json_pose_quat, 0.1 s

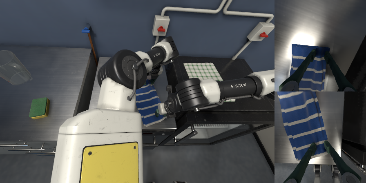R 531 66 859, 22 4 -98, 17 -99 0, 31. L 752 121 858, 14 3 -99, 17 -98 0, 32. Camera 258 252 1498, 54 -7 -84, -2 -100 7
{"right": {"position": [0.531, 0.066, 0.859], "rotation": [0.009, -0.990, -0.086, -0.110], "gripper": 0.031}, "left": {"position": [0.752, 0.121, 0.858], "rotation": [0.007, -0.994, -0.087, -0.073], "gripper": 0.032}}

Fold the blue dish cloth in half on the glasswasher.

{"right": {"position": [0.532, 0.063, 0.858], "gripper": 0.035}, "left": {"position": [0.752, 0.118, 0.855], "rotation": [0.008, -0.994, -0.086, -0.073], "gripper": 0.036}}
